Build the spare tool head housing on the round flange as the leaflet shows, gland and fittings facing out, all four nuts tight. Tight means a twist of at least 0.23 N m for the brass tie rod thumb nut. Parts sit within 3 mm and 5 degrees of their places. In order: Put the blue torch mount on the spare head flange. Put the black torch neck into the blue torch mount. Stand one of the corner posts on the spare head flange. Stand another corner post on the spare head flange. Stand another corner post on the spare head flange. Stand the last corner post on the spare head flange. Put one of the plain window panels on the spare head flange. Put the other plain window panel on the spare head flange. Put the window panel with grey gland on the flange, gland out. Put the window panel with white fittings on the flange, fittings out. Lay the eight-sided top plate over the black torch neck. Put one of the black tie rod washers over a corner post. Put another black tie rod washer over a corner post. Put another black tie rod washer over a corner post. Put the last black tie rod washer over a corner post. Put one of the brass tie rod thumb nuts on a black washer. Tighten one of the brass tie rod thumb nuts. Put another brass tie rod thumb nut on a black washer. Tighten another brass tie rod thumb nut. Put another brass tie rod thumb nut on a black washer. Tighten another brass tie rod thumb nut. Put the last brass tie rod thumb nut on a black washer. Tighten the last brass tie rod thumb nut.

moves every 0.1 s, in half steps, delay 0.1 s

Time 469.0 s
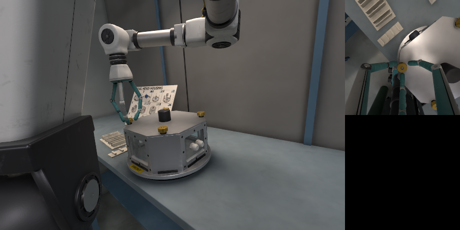C514 R454535397501600500596499471038t500475699i522512700m478512700e540467381

R498498498500334500500
R498498498500334500500
R498498500500336500500
R498498500500336500500
R498498500500336500500
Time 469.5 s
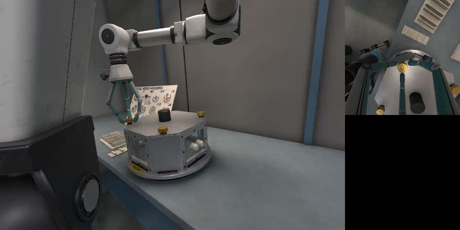C514 R453535397500600500561500579038t500475699i522512700m478512700e540464381

R496498498500334500500
R496498496500334500500
R496498496500334500500
R496498498500336500500
R498498498500344500500
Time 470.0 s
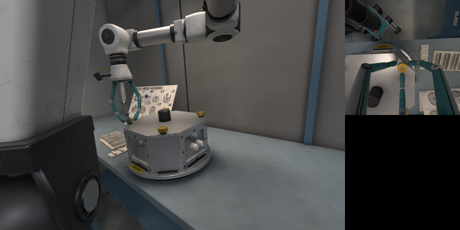C514 R453535397500600500457500590038t500475699i522512700m478512700e540462382

R498498498500384500500
hold
R498498496500470498500
hold
hold
